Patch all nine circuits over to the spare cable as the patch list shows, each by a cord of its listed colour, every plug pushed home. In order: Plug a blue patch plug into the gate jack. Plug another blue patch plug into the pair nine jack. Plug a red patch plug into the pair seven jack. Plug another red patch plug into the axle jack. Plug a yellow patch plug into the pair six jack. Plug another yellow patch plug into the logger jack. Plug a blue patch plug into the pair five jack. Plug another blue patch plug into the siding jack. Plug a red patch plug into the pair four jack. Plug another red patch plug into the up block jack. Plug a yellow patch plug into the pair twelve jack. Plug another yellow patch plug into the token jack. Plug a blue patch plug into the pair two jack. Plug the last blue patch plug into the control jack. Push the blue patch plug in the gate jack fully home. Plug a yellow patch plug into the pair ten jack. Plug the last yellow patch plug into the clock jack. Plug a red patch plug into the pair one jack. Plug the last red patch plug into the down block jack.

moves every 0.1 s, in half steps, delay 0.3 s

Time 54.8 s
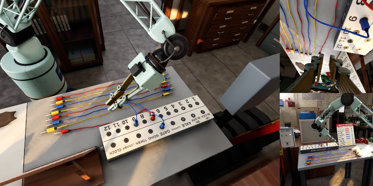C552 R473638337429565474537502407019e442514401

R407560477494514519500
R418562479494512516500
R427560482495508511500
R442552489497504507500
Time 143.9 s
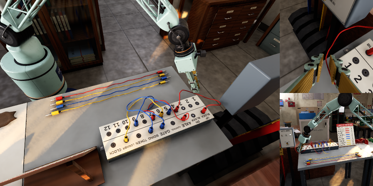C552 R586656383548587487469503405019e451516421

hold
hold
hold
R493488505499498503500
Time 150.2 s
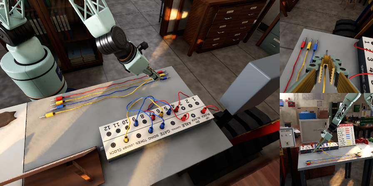C552 R527643391554580526543500410013e412487406

R478476461486498522500
R479478459485496525500
R478476454485496527500
R477474448483496531500
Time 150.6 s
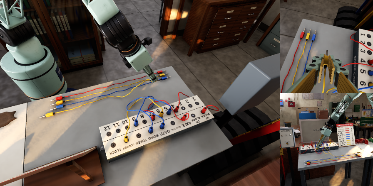C552 R523638383541589520545499411013e408484409

R474474445481496532500
R475474442478496535500
R474474440476496536500
R471474440477496537500
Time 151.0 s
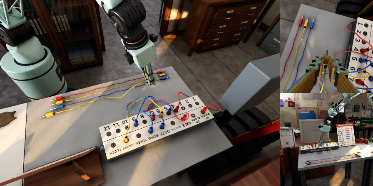C552 R518632373522597511549499413013e409484409

R468476439477496537500
R468480439477496537500
R470482438477496537500
R470486438477494537500
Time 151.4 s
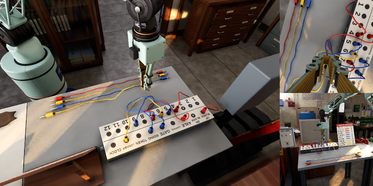C552 R512627360499600497552498415013e415488409

R467490441476494539500
R464494440476494539500
R459496441477496537500
R457500440479496536500
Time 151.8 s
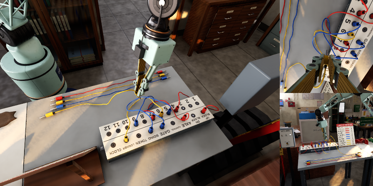C552 R506624348476596483555499417013e424495407

R457506445482496530500
R462508451486496522500
R466508460492498513500
R474506472
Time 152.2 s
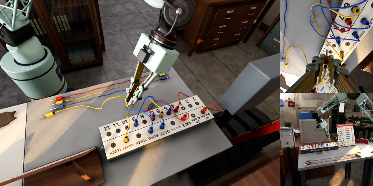C552 R497623335456585471558502418013e432502405

R483506482
hold
hold
hold
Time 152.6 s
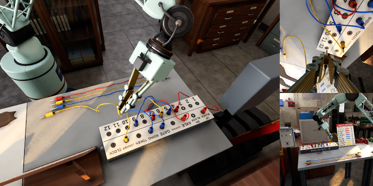C552 R491625329452582468558502419013e432503402

R500500500
hold
hold
hold
R487502492
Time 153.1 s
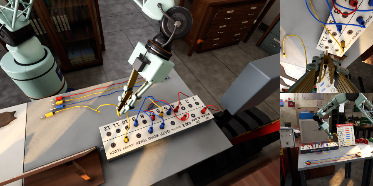C552 R491625329452581467558502419013e432503402

R474504484
R459508472
R452514465
R452536465
R465556473
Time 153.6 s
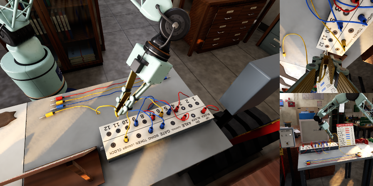C552 R488626326452581467558502419013e430502401

R481564484
R494558495
R500546500
R500536500
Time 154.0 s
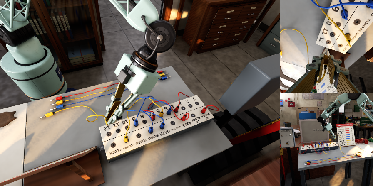C552 R479634320452581468558502418013e428503396

R500526500
R501520502
R501522502
R501526502
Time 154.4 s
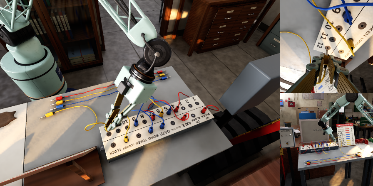C552 R479644319451581467558502419013e432506394

R499532503
R498534501
R498536501
R498536501
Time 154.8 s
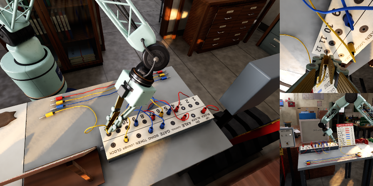C552 R479648319452581467558501419013e433508394

R500526500
hold
R498512501
R498502501
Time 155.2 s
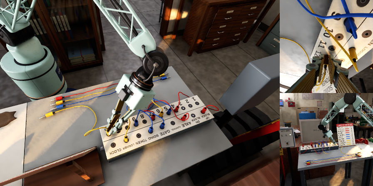C552 R479653320451580466558501419013e435510393

hold
hold
R499502503
hold
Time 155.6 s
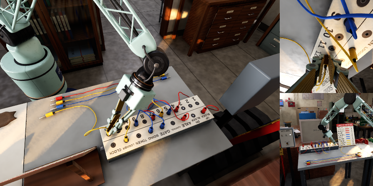C552 R479653320451581466558501419013e435510393

R499502503502500499515
R499500503502500499506
R501500502
hold
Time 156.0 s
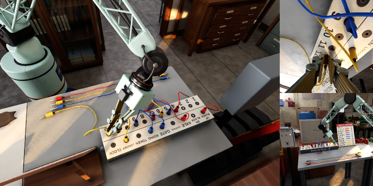C552 R479653320452581466558501419013e434510393

hold
hold
R500498500
R505490504
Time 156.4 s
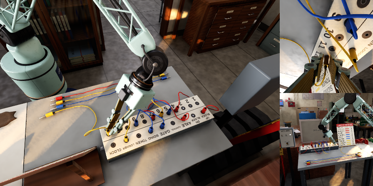C552 R479653320452581467559501419019e434510393

R510478510
R515464521
R513452530
R501442543499502503500
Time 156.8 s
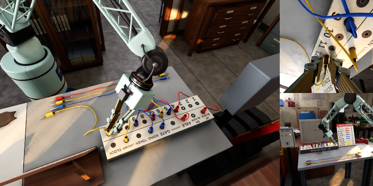C552 R479651320452581467558501419019e434509394

R482440556499502506500
R458450563495504511500
R437464560492506513500
R418482554491506516500
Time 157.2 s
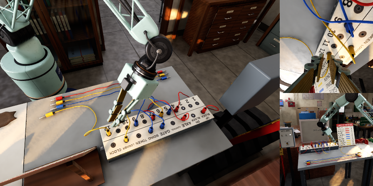C552 R481641328452581467558501419019e430502401

R407492549492506517500
R403504542492508520500
R401510539492508520500
R399520533491508518500
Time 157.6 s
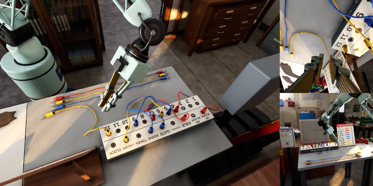C552 R466634340445575463556500417019e424494410

R398526528492508517500
R402536526492508517500
R406542526492508517500
R409554523492508517500
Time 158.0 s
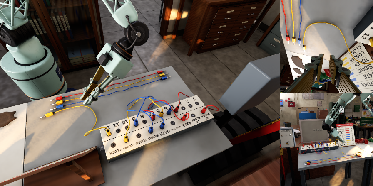C552 R446637347436566460554500416019e423492413

R414562520492508517500
R425566518493508515500
R436562517495506511500
R450552512499504506500
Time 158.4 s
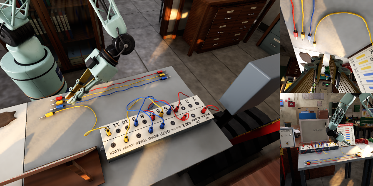C552 R426647352428555458550500413019e429498411

R460542508
R470532506
R479522505
R491512504
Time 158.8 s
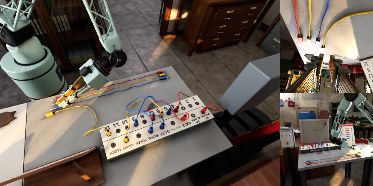C552 R413659355423549458548500412019e437506407

hold
hold
hold
R490504492500502500500
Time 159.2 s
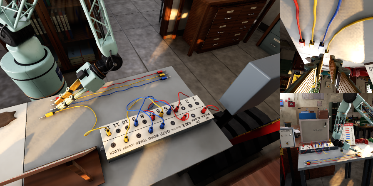C552 R410663356423549459548500412019e438507406

R478508486500504500500
R468514478500508500500
R463516477500510500500
R464522476500508500500
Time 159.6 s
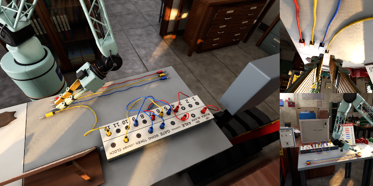C552 R408663355423549460547500412019e438508404

R469524483500504500500
R480522489
R489518495
R496510498
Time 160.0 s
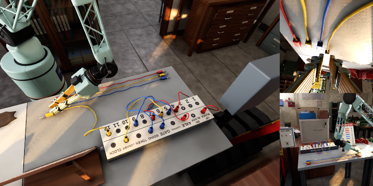C552 R401667350420549465541501409019e437511396

hold
hold
R500500500500500500481
R500500500
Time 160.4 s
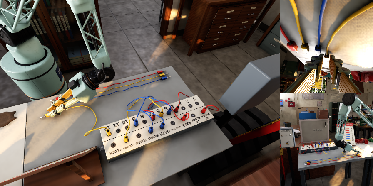C552 R399671349420549465541501409019e438513394

hold
hold
hold
hold
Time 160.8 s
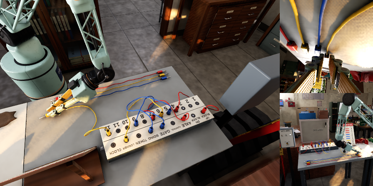C552 R399670349420549465541501409013e438513394

R501486502
R501472502
R508454504
R519444504501500497500
R540438509503502493500
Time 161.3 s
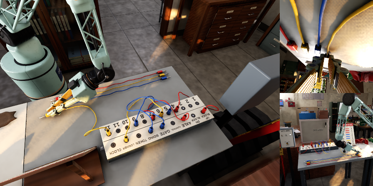C552 R399669349420549464541501409013e436510395

R559440508505504487500
R574446505509504477500
R584450498511504470500
R588458493512504465500
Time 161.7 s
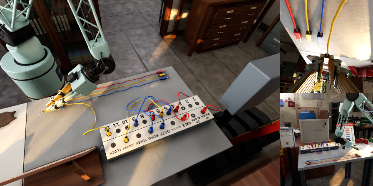C552 R405657351423553465541500409013e427499402

R588464491513504462500
R587466489513504462500
R589466488513504462500
R587468486514504461500
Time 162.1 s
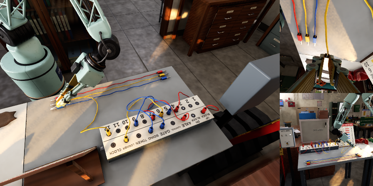C552 R423647350435571472538499408013e413487407

R586470484514504461500
R585470483513504459500
R586472480513504459500
R584472481513504459500
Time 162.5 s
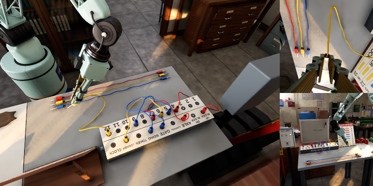C552 R441639348454587482535498406013e402481407

R584474481513504459500
R583474480513504459500
R583472477513504459500
R582474475513504459500
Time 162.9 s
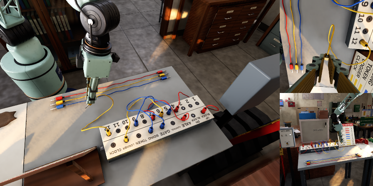C552 R459632345478597491531499405013e395478406

R581474473513504459500
R579474470512504458500
R578476466512504458500
R576480455514504457500
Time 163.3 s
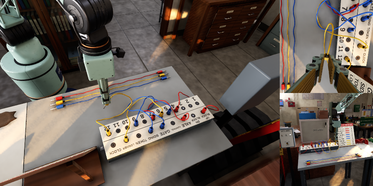C552 R476626340503600501528500404013e391478401

R573488443513504459500
R557498432513504462500
R546506425510504469500
R530512431507504478500
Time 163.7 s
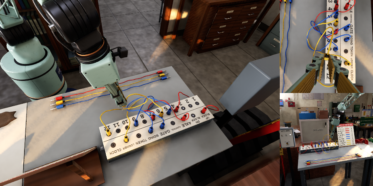C552 R492621332529595509526501403013e390480393

R523514441503502486500
R512512458
R508508470
hold
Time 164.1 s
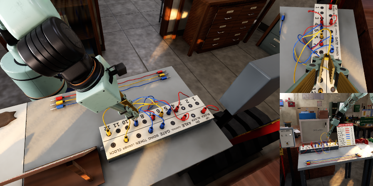C552 R500621318545588516525504403013e392487381

R501504494
hold
R500500500
hold
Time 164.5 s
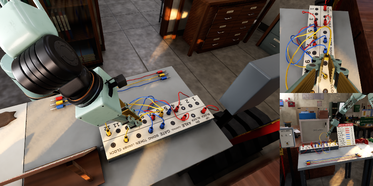C552 R502623313547587515525503403013e393489378

hold
hold
R500512500
R500528500
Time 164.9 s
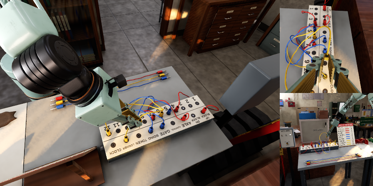C552 R502623313547587514525503403013e393488379

R500544500
R500552500500502500500
R499556498
R500554500
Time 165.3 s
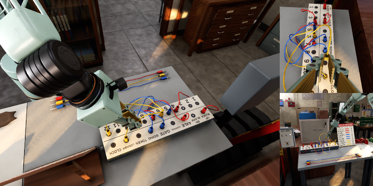C552 R502628313547587515525503403013e395490377

R499542498
R500532500
R500524500
R500520500
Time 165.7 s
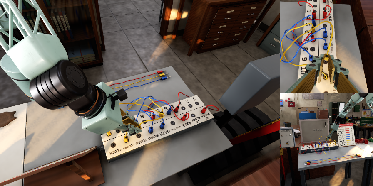C552 R502639313547587515524503403013e398494373

R500520500
R501526502
R498534501
R498536501
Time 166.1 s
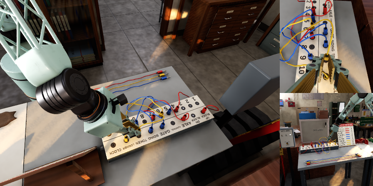C552 R502643313547587514524503403013e399496372

R498538501
R498538501
R500530500
hold
